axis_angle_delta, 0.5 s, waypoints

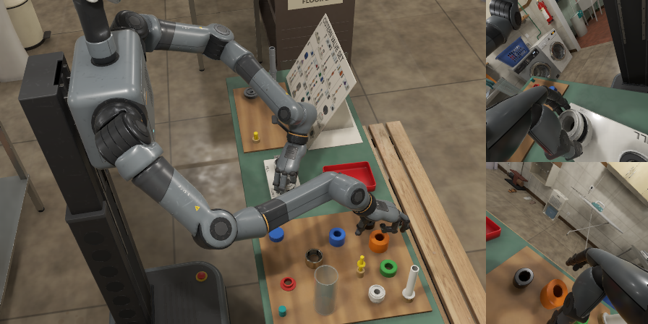R 696 -267 78, 0 0 -100, 100 -1 0, 96, tips 17 -13 122, 29 106 124, 6 107 124, -13 40 67. L 482 -10 48, 1 2 -100, 54 84 2, 63, tips 17 -7 123, 27 -86 125, 6 -87 125, -13 -42 58. Base. Camera 283 -1165 1310, 4 71 -70, 99 -14 -8

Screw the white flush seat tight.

right position: -0.1 -0.1 0.0; rotation: 0.31 -0.65 0.69 0.4; thumb: 0.0 0.0 0.0; index: 0.0 0.0 0.0; middle: 0.0 0.0 0.0; ring: 0.0 0.0 0.0
left position: -0.1 0.0 0.1; rotation: -0.01 -0.01 1.00 52.4; gripper: 6.8; thumb: 0.0 0.2 0.0; index: 0.1 -0.3 0.0; middle: 0.0 -0.2 0.0; ring: 0.0 0.1 0.7
base: 0.0 0.0 0.0
